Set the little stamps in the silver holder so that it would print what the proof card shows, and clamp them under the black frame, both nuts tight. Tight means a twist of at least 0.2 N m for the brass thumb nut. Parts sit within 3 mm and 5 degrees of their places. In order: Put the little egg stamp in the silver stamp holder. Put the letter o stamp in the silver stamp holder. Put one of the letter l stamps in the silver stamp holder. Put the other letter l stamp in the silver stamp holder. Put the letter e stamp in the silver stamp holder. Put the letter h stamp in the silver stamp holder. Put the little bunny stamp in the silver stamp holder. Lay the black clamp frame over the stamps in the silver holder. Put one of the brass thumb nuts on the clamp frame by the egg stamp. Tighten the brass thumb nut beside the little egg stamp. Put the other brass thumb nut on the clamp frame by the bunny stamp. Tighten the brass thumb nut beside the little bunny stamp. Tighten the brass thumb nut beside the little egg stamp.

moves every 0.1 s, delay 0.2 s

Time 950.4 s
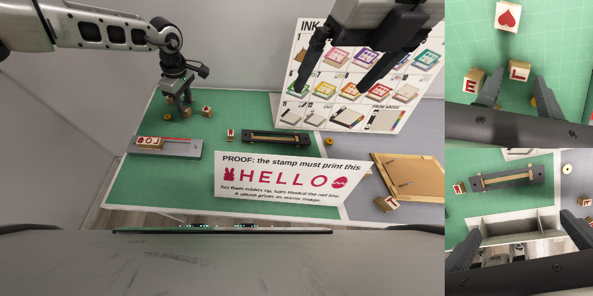C559 R551544310500600500600500501110e611521286 L467594349500600499461500408042e417516303 E500559

L500506500
L500506500
L500506500
L500506500
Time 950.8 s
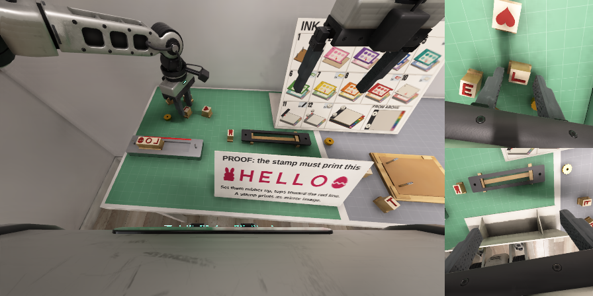C559 R551544310500600500600500501110e611521286 L467597349500600499461500408042e417517303 E500559

L500505500501500500500
L500504500
L500502500
hold
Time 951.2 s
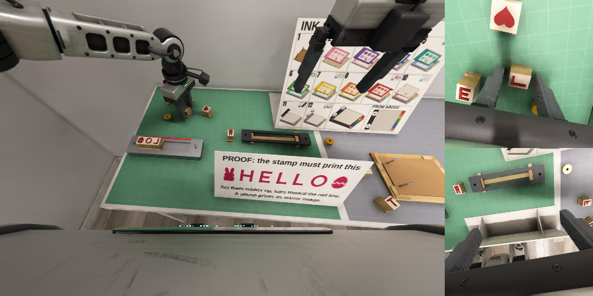C559 R551544310500600500600500501110e611521286 L467599348500600500461500408042e417518303 E500559

hold
L500500501500500500495
hold
hold
L500500500500500500495
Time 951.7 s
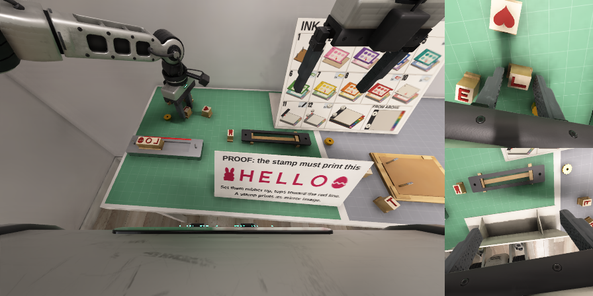C559 R551544310500600500600500501110e611521286 L467599349500600500461500408037e417518303 E500559

hold
L500500500500500500495
hold
L500500500500500500495
